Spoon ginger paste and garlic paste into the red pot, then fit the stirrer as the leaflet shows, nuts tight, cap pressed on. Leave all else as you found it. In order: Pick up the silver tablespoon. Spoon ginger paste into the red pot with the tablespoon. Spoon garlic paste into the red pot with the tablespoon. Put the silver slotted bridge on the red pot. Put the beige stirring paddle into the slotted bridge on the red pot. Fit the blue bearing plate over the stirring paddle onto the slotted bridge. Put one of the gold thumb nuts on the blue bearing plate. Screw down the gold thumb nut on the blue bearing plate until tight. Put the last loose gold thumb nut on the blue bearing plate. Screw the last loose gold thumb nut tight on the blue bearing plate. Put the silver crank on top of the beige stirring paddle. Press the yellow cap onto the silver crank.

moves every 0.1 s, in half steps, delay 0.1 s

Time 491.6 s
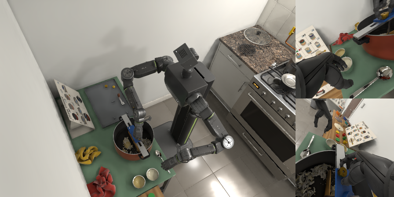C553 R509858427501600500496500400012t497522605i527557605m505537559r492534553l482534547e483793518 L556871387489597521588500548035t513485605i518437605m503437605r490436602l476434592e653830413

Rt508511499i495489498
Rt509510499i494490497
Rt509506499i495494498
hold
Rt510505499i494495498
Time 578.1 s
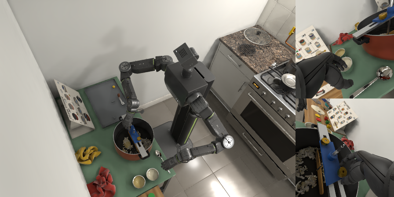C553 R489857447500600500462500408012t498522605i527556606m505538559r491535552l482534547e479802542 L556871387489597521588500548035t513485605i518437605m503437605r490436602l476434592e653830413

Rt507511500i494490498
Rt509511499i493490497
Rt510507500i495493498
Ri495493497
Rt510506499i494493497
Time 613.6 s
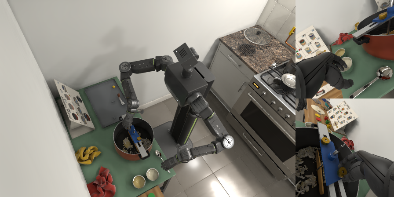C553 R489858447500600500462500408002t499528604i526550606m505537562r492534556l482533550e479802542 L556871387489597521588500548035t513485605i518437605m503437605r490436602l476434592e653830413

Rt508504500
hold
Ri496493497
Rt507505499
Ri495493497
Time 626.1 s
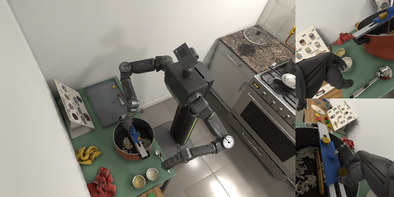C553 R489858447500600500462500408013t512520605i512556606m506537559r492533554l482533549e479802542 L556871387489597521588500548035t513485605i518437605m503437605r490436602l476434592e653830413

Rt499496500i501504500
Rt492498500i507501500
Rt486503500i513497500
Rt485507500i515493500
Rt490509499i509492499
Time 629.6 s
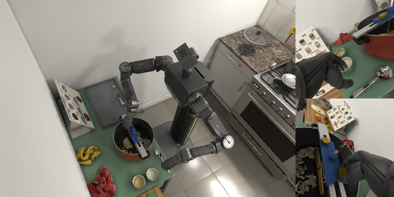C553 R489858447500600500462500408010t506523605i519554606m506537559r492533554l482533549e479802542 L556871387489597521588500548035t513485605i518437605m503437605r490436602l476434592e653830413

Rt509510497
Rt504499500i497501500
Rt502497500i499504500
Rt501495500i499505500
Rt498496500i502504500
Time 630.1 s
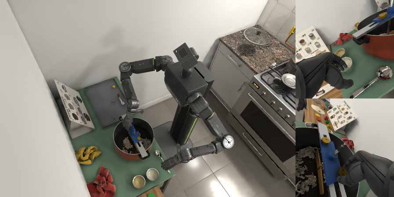C553 R489858447500600500462500408015t513520605i512558606m506537559r492533554l482533549e479802542 L556871387489597521588500548035t513485605i518437605m503437605r490436602l476434592e653830413

Rt491499500i508501500
Rt486504500i514496500
Rt485508499i514493499
Rt491509499i508492499
Rt500510500i500491499
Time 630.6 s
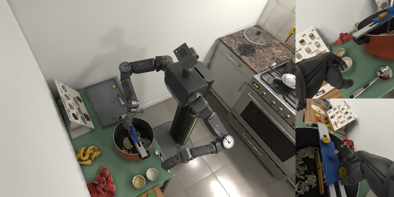C553 R489858447500600500462500408012t498522605i527555606m506537559r492533554l482533549e479802542 L556871387489597521588500548035t513485605i518437605m503437605r490436602l476434592e653830413

Rt507511500i495489498
Rt509510500i494489498
Rt509506500i494492498
Rt509505500i494493498
Rt510504499i494493497
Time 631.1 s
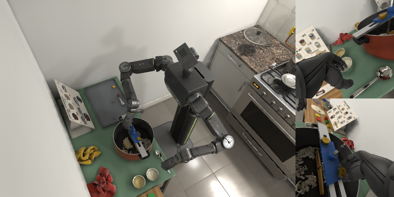C553 R489858447500600500462500408003t500528605i525550606m506537559r492533554l482533549e479802542 L556871387489597521588500548035t513485605i518437605m503437605r490436602l476434592e653830413

Rt511505499i494493497
Rt511506498i493493497
Rt511507498i493493497
Rt511508497i494492497
Ri496491497
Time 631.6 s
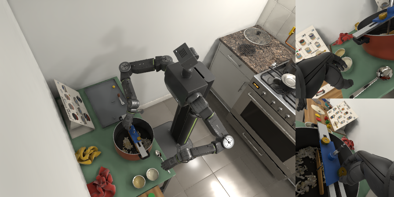C553 R489858447500600500462500408010t508523605i517555606m506537559r492533554l482533549e479802542 L556871387489597521588500548035t513485605i518437605m503437605r490436602l476434592e653830413

Rt507510497
Rt503498500i498502500
Rt502495500i499505500
Rt500495500i500505500
Rt494497500i505503500
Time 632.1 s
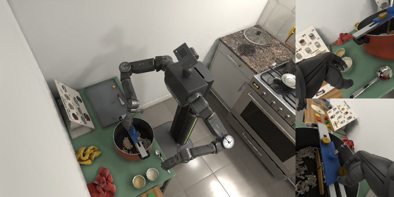C553 R489858447500600500462500408016t514519605i512558606m506537559r492533554l482533549e479802542 L556871387489597521588500548035t513485605i518437605m503437605r490436602l476434592e653830413

Rt487502500i511498500
Rt484506500i515494500
Rt489509500i511492500
Rt497509500i504491499
Rt505511499i496490498
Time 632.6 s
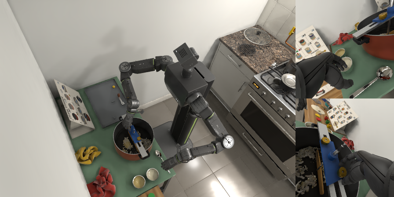C553 R489858447500600500462500408010t497523605i528554606m506537559r492533554l482533549e479802542 L556871387489597521588500548035t513485605i518437605m503437605r490436602l476434592e653830413

Rt508511499i493489497
Rt509506500i494492498
Rt509505500i495493498
Rt509505500i495493498
Rt509506499i495493497
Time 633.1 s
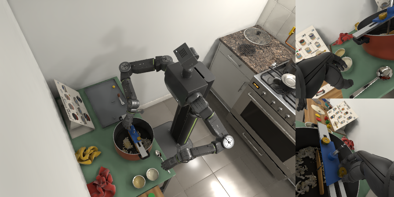C553 R489858447500600500462500408005t501526605i525551606m506537559r492533554l482533549e479802542 L556871387489597521588500548035t513485605i518437605m503437605r490436602l476434592e653830413

Rt509506499i494493497
Rt510507498i494493497
Ri494492497
Rt509508498i495492497
hold
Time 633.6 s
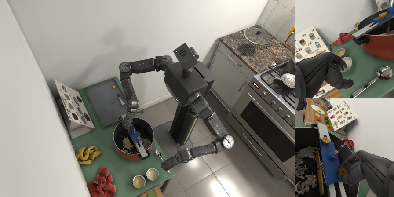C553 R489858447500600500462500408010t506523605i519554606m506537559r492533554l482533549e479802542 L556871387489597521588500548035t513485605i518437605m503437605r490436602l476434592e653830413

Rt501498500i498501500
Rt499496500i500504500
Rt499495500i501505500
Rt497497500i504502500
Rt493501500i508499500
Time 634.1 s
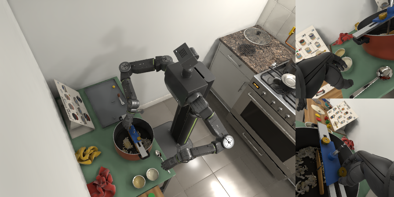C553 R489858447500600500462500408017t508519605i517559606m506537559r492533554l482533549e479802542 L557871387489597521588500548035t513485605i518437605m503437605r490436602l476434592e653830413

Rt490505500i510495500
Rt490507499i508494499
Rt496508499i503493499
Rt503509500i498491499
Rt508510500i494489498
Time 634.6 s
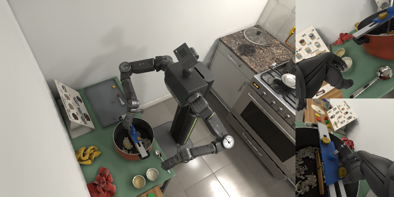C553 R489858447500600500462500408006t497525605i528552605m506537559r492533554l482533549e479802542 L556871387489597521588500548035t513485605i518437605m503437605r490436602l476434592e653830413

Rt510507500
Ri495493498
hold
Rt508505500
hold
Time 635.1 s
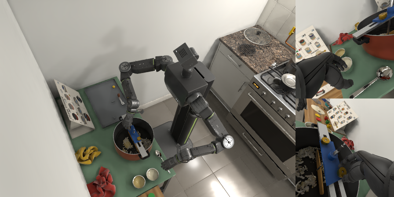C553 R489858447500600500462500408004t500527605i525550606m506537559r492533554l482533549e479802542 L556871387489597521588500548035t513485605i518437605m503437605r490436602l476434592e653830413

Ri495493498
Ri495493497
R502500503t508506499
hold
Rt506509499i497491497
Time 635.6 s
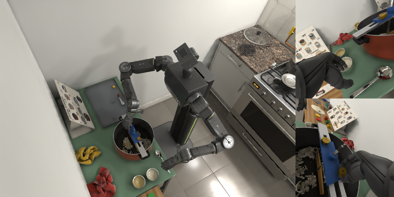C553 R489858447500600500462500408006t501526605i524551606m506537559r492533554l482533549e479802542 L557871387489597521588500548035t513485605i518437605m503437605r490436602l476434592e653830413

Rt503505499i499495498
Rt499499500i502501500
Rt497496500i503504500
Rt499495500i501505500
Rt504494500i496506500
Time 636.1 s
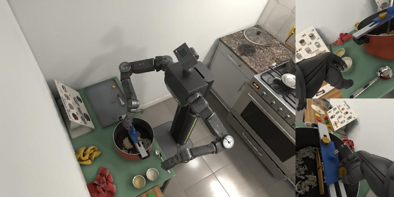C553 R489858447500600500462500408009t499524605i526554606m506537559r492533554l482533549e479803542 L556871387489597521588500548035t513485605i518437605m503437605r490436602l476434592e653830413

Rt509494500i490505500
Rt511495500i488504500
Rt499501500i501500500
Rt503500500i498501500m500500502r500500501
Rt504500500i497501500m500500503r499500502l500500501
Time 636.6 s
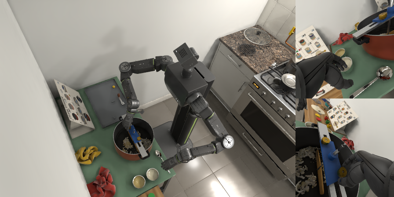C553 R489858447500600500462500408017t507518605i518560606m506537559r492533554l482533549e479803542 L556871387489597521588500548035t513485605i518437605m503437605r490436602l476434592e653830413

hold
Rl500500501
hold
Ri499501500
hold
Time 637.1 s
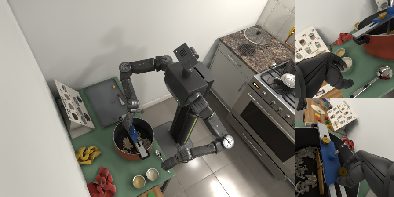C553 R489858447500600500462500408018t512518605i513561606m506537562r491533555l482533550e479803542 L556871387489597521588500548035t513485605i518437605m503437605r490436602l476434592e653830413

hold
hold
hold
hold
hold
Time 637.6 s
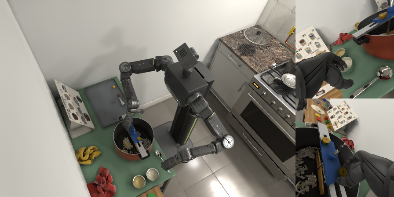C553 R489858447500600500462500408019t512518605i513561606m506537562r491533555l482533550e479803542 L556871387489597521588500548035t513485605i518437605m503437605r490436602l476434592e653830413

hold
Rt500501500i500497500
Rt500506500i500493500
hold
Rt500506500i500493500
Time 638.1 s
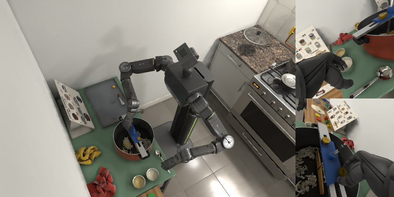C553 R489858447500600500462500408014t512520605i513558606m506537562r491533555l482533550e479803542 L556871387489597521588500548035t513485605i518437605m503437605r490436602l476434592e653830413

Rt501503499i501495499
Rt501507498i501491497m500500499r500501499l500500499
Rt501510497i501489496m500500497r500500497l500500498
Rl501500498
Rt501511498m500500497r500500498l501500498
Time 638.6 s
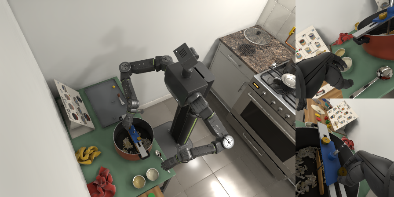C553 R489858447500600500462500408012t512521605i512555605m506537560r491534554l482533548e479803542 L556871387489597521588500548035t513485605i518437605m503437605r490436602l476434592e653830413

Rm500500497r500500498l501501498
Rr500500498
hold
Rm500500497r500500498l500500498
hold
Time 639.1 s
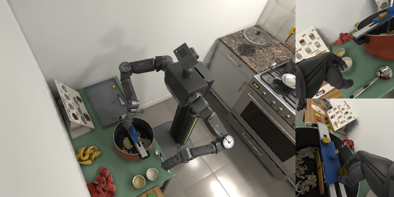C553 R489858447500600500462500408012t512521605i512556605m506537557r491534551l482534546e479803542 L556871387489597521588500548035t513485605i518437605m503437605r490436602l476434592e653830413

hold
Rm500501498r500501498l500500498
hold
hold
hold
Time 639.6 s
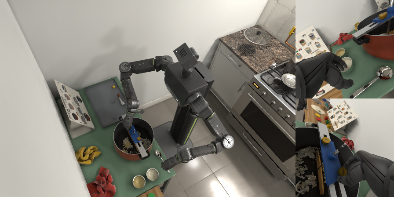C553 R489858447500600500462500408013t512521605i512556605m506538553r492534548l482534543e479803542 L556871387489597521588500548035t513485605i518437605m503437605r490436602l476434592e653830413

Rr500501499l500501500
hold
hold
Rt501508498i501492498m500500501r500500501
Rt500498500i500502500r500499502l500499501
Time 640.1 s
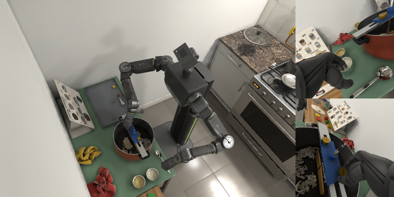C553 R489858447500600500462500408013t512521605i512556605m506538553r492535548l482535543e479803542 L556871387489597521588500548035t513485605i518437605m503437605r490436602l476434592e653830413

Rt499495500i500505500m500500502l500499502
Rt495496500i504504500m500500502r500499502
Rt490500500i510500500m500500502r500500502l501500502
Rt486505500i514495500m500500502
Rt488507500i512493500
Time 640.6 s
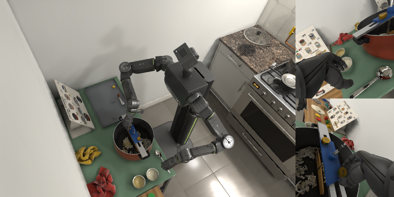C553 R489858447500600500462500408018t505518605i519559606m506538556r492534551l482534545e479802542 L556871387489597521588500548035t513485605i518437605m503437605r490436602l476434592e653830413

Rt495508500i505492500m500500502r500500501
Rt503510500i498491499l500500501
Rt509512499i494489497r500500501
Rt510507500i494491497
Ri495492498r500500501
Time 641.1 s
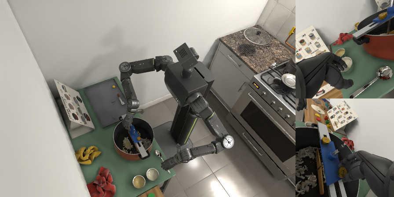C553 R489858447500600500462500408004t499528605i526550605m506538558r492534552l482534547e479803542 L556871387489597521588500548035t513485605i518437605m503437605r490436602l476434592e653830413

Rt509505500i495493498
Rt509506499i494493497
Rt510506499i493493497m500500501
Rt511507498i493493496
Rt511508498i494492497
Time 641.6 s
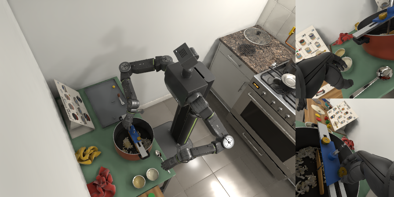C553 R489858447500600500462500408009t503524605i521553606m506538558r492534553l482534547e479803542 L556871387489597521588500548035t513485605i518437605m503437605r490436602l476434592e653830413

Rt511509498i495491497
Rt509510497l500499501
Rt504499500i496500500
Rt502497500i498503500
Rt501495500i499505500
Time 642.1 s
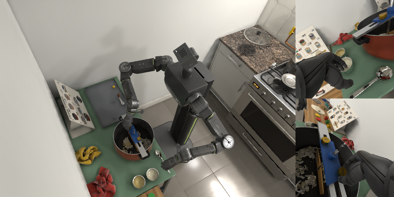C553 R489858447500600500462500408014t510521605i513556606m506538559r492534553l482533548e479803542 L556871387489597521588500548035t513485605i518437605m503437605r490436602l476434592e653830413

Rt499497499i502503499
Rt493499500i508501500
Rt488504500i513496500
Rt486507500i513493500
Rt492508499i508492499
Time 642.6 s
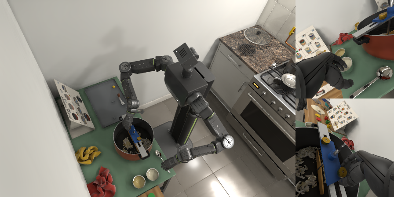C553 R489858447500600500462500408016t502519605i523558606m506538559r492534553l482533548e479803542 L556871387489597521588500548035t513485605i518437605m503437605r490436602l476434592e653830413

Rt500509500i501492499
Rt507511500i495490498
Rt509511500i494490498
Rt509506500i495493498
Ri495493498
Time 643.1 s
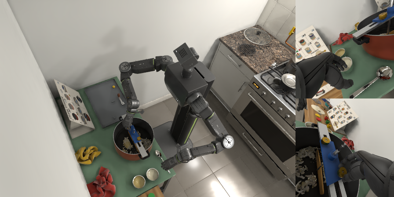C553 R489858447500600500462500408004t499528605i526550605m506538559r492534553l482533548e479803542 L556871387489597521588500548035t513485605i518437605m503437605r490436602l476434592e653830413

Rt509505499i494493497
Rt510506499i494493497
Rt511506498i494493497
Rt511507498i494493497
Rt511508498i494492497
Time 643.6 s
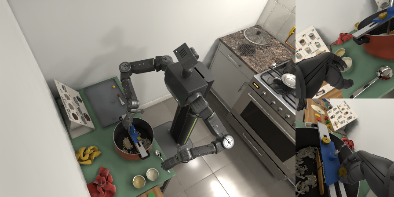C553 R489858447500600500462500408009t504524605i520553606m506538559r492534553l482533548e479803542 L556871387489597521588500548035t513485605i518437605m503437605r490436602l476434592e653830413

Rt510509498i495491497
hold
Rt503498500i497502500
Rt502496500i498505500
Rt501496500i500505500
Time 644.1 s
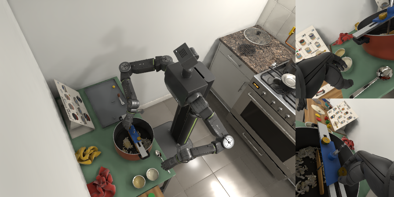C553 R489858447500600500462500408014t510520605i513556606m506538559r492534553l482533548e479803542 L556871387489597521588500548035t513485605i518437605m503437605r490436602l476434592e653830413

Rt496498500i505502500
Rt490502500i511498500
Rt486506500i513494500
Rt489508499i510493499
Rt496508499i503492499
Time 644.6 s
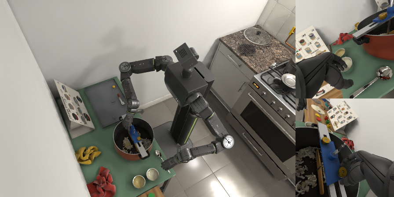C553 R489858447500600500462500408014t499521605i525556606m506538559r492534553l482533548e479803542 L556871387489597521588500548035t513485605i518437605m503437605r490436602l476434592e653830413

Rt504510500i497491498
Rt508511500i494489498
Rt510507500i495492498
Rt509506500
hold
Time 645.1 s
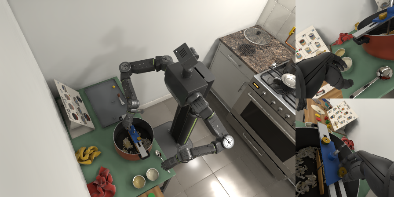C553 R489858447500600500462500408004t500527605i525551606m506538559r492534553l482533548e479802542 L556871387489597521588500548035t513485605i518437605m503437605r490436602l476434592e653830413

Ri495492497
Rt508506499
Ri495493497
Rt509506499
Ri496493497
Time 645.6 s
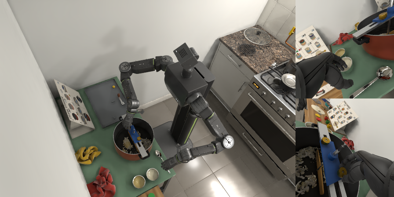C553 R489858447500600500462500408005t500527604i523551605m506538559r492534553l482533548e479803542 L556871387489597521588500548035t513485605i518437605m503437605r490436602l476434592e653830413

hold
Rt501498500i499501500
Rt499496500i501503500
Rt498495500i502504500
Ri503502500
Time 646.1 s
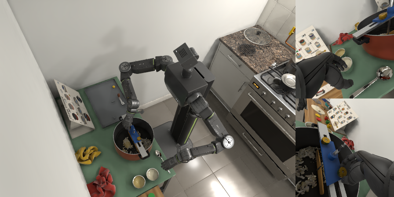C553 R489858447500600500462500408010t500524604i523554605m506538559r492534553l482533548e479803542 L556871387489597521588500548035t513485605i518437605m503437605r490436602l476434592e653830413

Rt497500500i504500500
Rt496502500i504498500
Rt496503500i503497500
Rt500505500i501495499
Rt505507501i497493499
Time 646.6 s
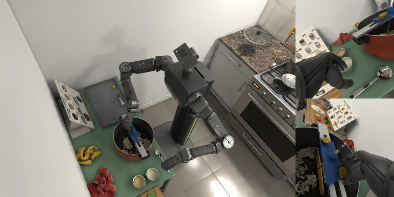C553 R489858447500600500462500408010t495523604i528554605m506538559r492534553l482533548e479803542 L556871387489597521588500548035t513485605i518437605m503437605r490436602l476434592e653830413

Rt509510500i494490498
Rt509510500i493490498
Rt509506500i495493498
Ri495493498
hold
